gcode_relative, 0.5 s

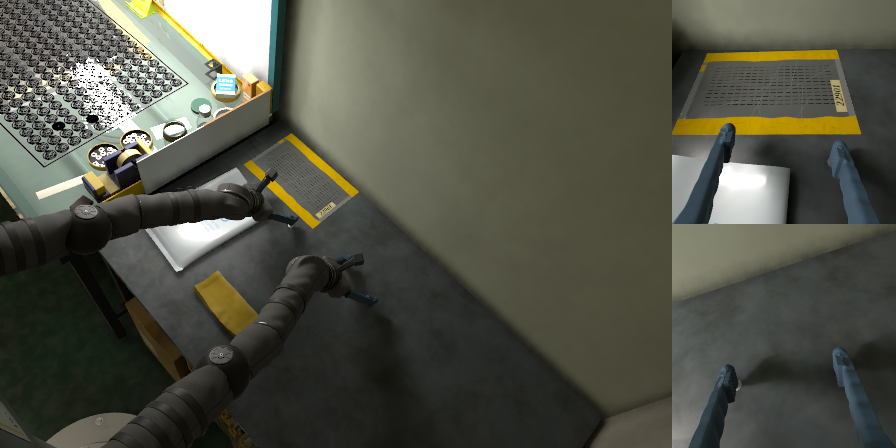R 850 -203 27, 65 -24 -72, -31 -95 4, 124. L 860 120 35, 70 3 -72, -12 -98 -15, 123. Camera 245 -434 1272, 47 27 -84, 68 -72 15

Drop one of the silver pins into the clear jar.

T1 G91 G1 X-3.3 Y0.2 Z12.8 A0.3 B1.9 C-1.0 S124.0
T2 G91 G1 X-1.4 Y-7.6 Z25.3 A0.4 B0.2 C-0.2 S92.6
